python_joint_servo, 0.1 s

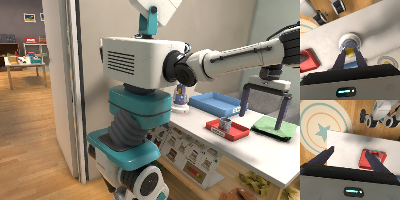R joints 24 111 -22 125 -72 83 -146, 300 -420 163, 0 0 -100, 14 99 0, 128. L joints 101 25 -97 93 -80 87 -133, 471 88 136, 0 0 -100, 33 94 0, 36. Torso joints 330. Base. Camera -518 -610 460, 68 66 -32, 71 -70 5
right.servo_j([0.426, 1.931, -0.380, 2.187, -1.258, 1.441, -2.544])
right.gripper.move(0.128)
left.servo_j([1.761, 0.443, -1.696, 1.621, -1.403, 1.518, -2.319])
left.gripper.move(0.036)
torso.move(0.330)
base.move(0.000, 0.000, 0.000)

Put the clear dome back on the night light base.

right.servo_j([0.423, 1.929, -0.378, 2.185, -1.259, 1.442, -2.544])
left.servo_j([1.742, 0.440, -1.677, 1.617, -1.418, 1.528, -2.615])
left.gripper.move(0.000)
